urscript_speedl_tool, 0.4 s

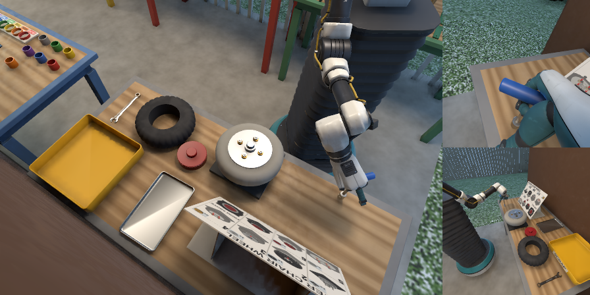R 400 782 338, 38 92 12, 27 1 -96, 67, tips 15 -12 123, 21 34 76, 4 106 125, -11 39 58, -22 39 54. Base. Camera 887, -1 86 51, 100 1 0

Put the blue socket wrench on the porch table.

speedl(in_tool([-0.001, 0.000, 0.005, 0.00, 0.00, 0.00]), a=5)
rq_move(77)
set_thumb([0.000, 0.000, 0.000])
set_index([0.000, 0.000, 0.000])
set_middle([0.000, 0.000, 0.000])
set_ring([0.000, 0.000, 0.000])
set_little([0.000, 0.000, 0.000])
set_base([0.000, 0.000, 0.000])
